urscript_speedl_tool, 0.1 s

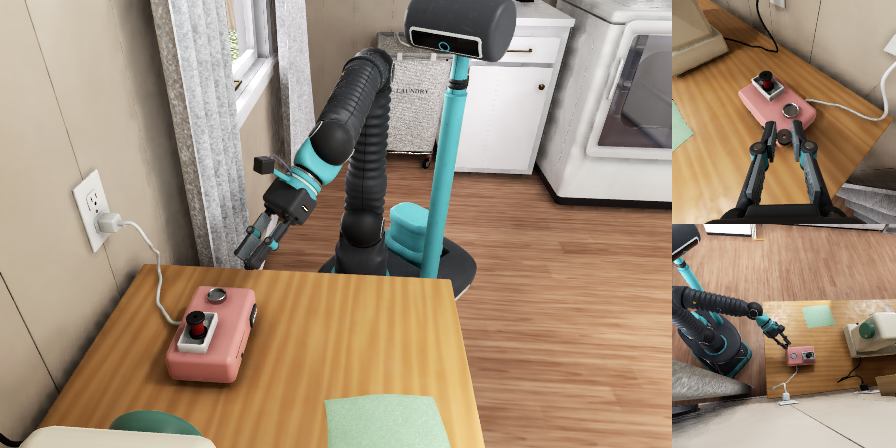R -134 471 617, -56 58 -60, -73 1 68, 19. Camera 1351, 1 55 83, 100 -1 0

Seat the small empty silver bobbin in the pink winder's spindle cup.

speedl(in_tool([0.019, 0.029, 0.033, -0.08, 0.01, 0.06]), a=5)
rq_move(220)
